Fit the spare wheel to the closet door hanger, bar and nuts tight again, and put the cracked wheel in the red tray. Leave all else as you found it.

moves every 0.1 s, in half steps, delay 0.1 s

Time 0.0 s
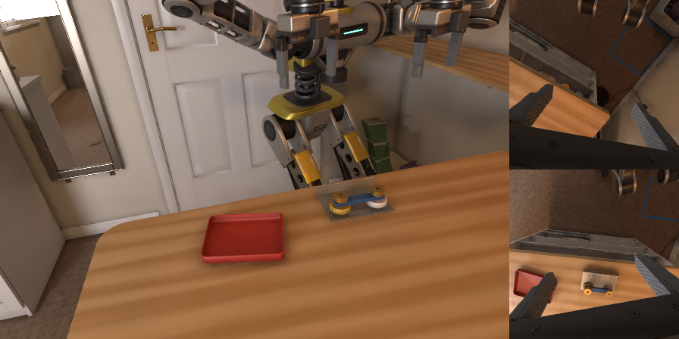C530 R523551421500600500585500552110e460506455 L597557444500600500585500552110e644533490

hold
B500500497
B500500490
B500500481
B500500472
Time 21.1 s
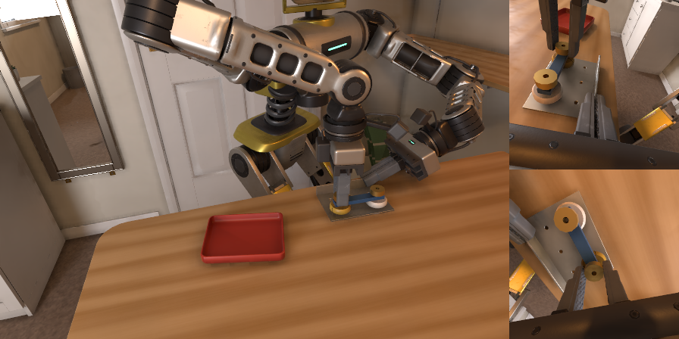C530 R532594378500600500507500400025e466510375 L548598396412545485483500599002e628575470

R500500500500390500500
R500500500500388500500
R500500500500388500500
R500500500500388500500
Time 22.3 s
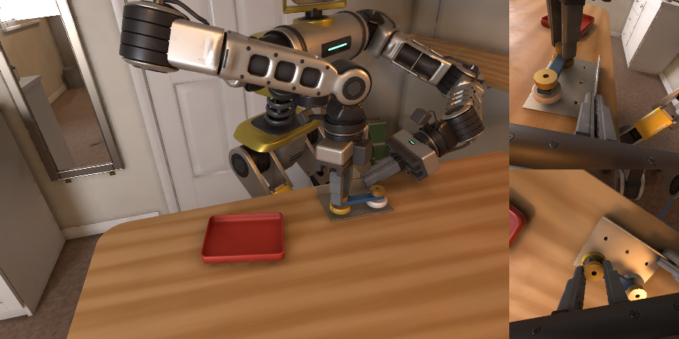C530 R532594378500600500551500586025e464516373 L548598396412545485483500599002e628575470

R500500500500490500500
hold
hold
R500498500
R500496500
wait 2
R500500500500500500515
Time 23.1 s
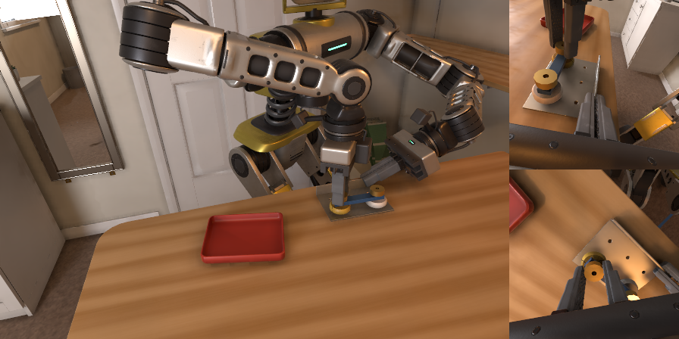C530 R532594378500600500542500591025e463517373 L548598396412545485483500599002e628575470

hold
hold
hold
hold
R500500500500526500500
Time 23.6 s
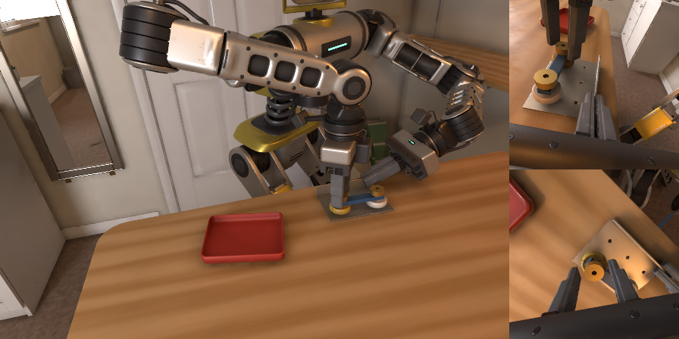C530 R532594378500600500542500591040e464517373 L548598396412545485483500599003e628575470

R500500500500574500500
R500500500500606500500
R500500500500616500500
R500500500500618500500
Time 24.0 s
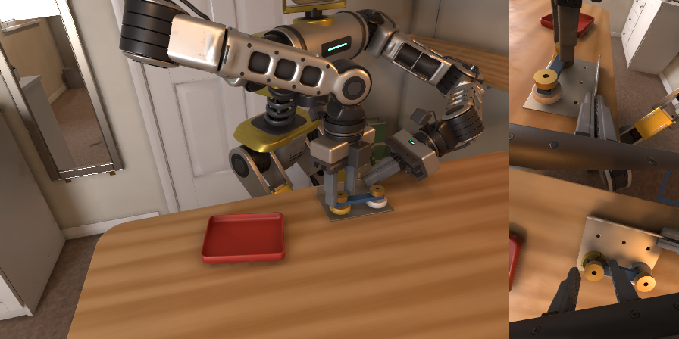C530 R532594378500600500586500551040e464515373 L548598396412545485483500599003e628575470

R500500502500618500500
R500500500500616500500
R502500500500616500500
R500500500500618500500
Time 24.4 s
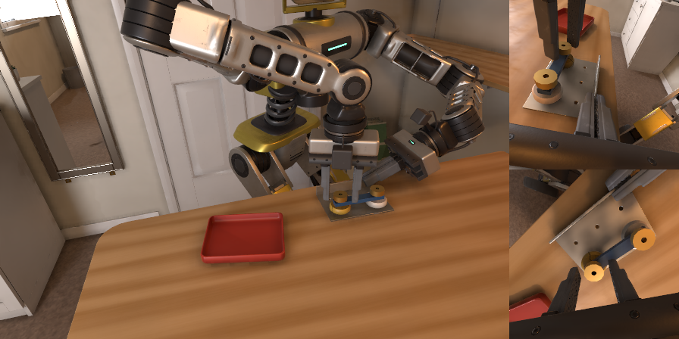C530 R532594378500600500594500465040e466511374 L548598396412545485483500599003e628575470

R500500500500616500500
R500500500500616500500
R500500500500618500500
R500500500500618500500
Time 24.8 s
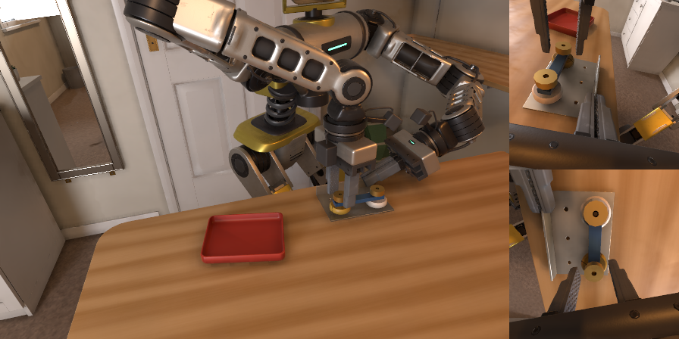C530 R532594378500600500530500405040e468506376 L548598396412545485483500599003e628575470

R500500500500616500500
R500500500498590500500
R500500502498542500500
R500500502500510500500
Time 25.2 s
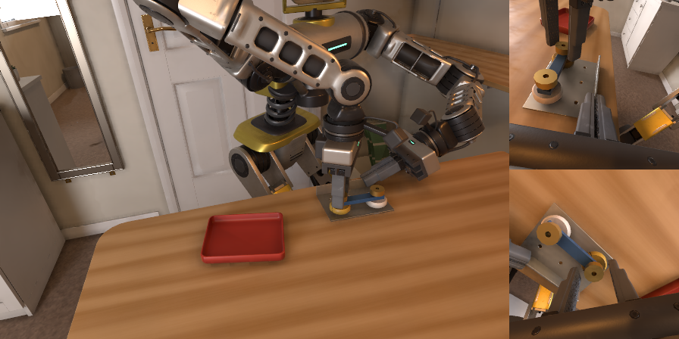C530 R532594378500600500458500409040e471501378 L548598396412545485483500599003e628575470

hold
R500500498
hold
hold
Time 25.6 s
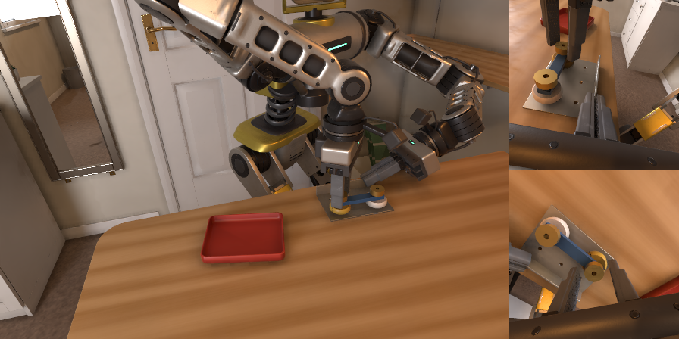C530 R532594378500600500457500410040e471501378 L548598396412545485483500599003e628575470

hold
R500500500500500500496
hold
R500500500500500500496
R500500500500500500496
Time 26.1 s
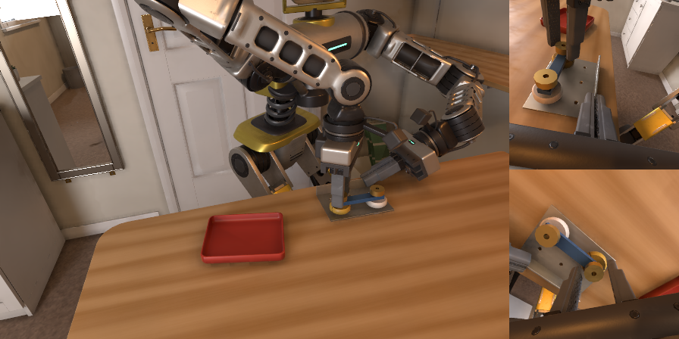C530 R532594377500600500457500410035e471501378 L548598396412545485483500599003e628575470

R500500500500500500496
R500500500500500500496
R500500500500500500496
R500500500500500500496
